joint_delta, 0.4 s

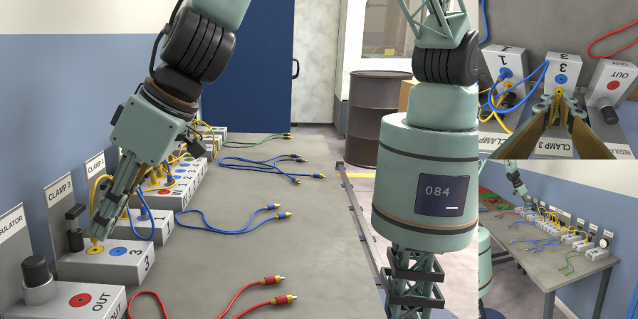R joints 43 45 104 -72 21 111, 612 -701 941, 6 -51 -86, 100 5 4, 11. Torso joints 155. Camera 1160 -372 1249, -94 -16 -31, -17 99 -1

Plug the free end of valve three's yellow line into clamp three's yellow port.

R498505494504505496489
